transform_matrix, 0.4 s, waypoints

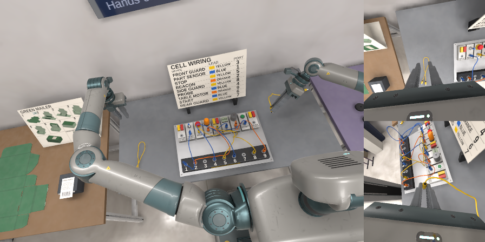R 533 -149 184, -24 56 -79, 85 -28 -45, 14. L 599 623 278, 0 0 -100, 0 -100 0, 26. Base. Camera 29 250 1163, 47 7 -88, -13 -98 -15
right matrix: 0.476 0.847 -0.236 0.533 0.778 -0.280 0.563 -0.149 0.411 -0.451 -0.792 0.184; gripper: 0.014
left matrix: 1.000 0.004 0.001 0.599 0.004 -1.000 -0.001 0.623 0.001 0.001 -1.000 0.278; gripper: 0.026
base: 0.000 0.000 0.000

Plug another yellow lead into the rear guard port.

right matrix: 0.068 0.997 -0.034 0.540 0.693 -0.023 0.721 -0.097 0.718 -0.073 -0.692 0.160; gripper: 0.000
left matrix: 1.000 0.004 0.002 0.599 0.004 -1.000 -0.001 0.623 0.002 0.001 -1.000 0.278
